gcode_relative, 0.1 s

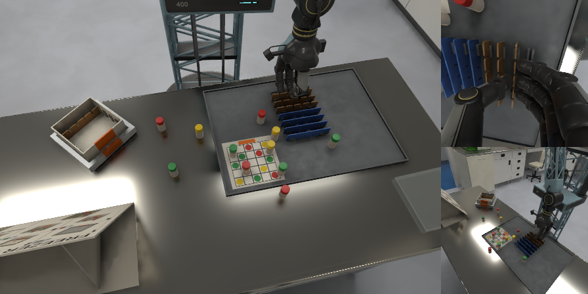R 438 266 916, 14 3 -99, -97 -17 -15, 3, tips 0 -14 175, 30 13 178, 0 13 178, -30 13 178. Camera 1022 31 1583, -51 2 -86, 4 100 0

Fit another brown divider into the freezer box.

G91 G1 X0.0 Y0.0 Z0.0 A0.0 B0.0 C0.0 S3.7
M100 (index) 0.0 -1.9 -0.3
M100 (middle) 0.0 -2.3 -0.1
M100 (ring) 0.0 -2.0 -0.1
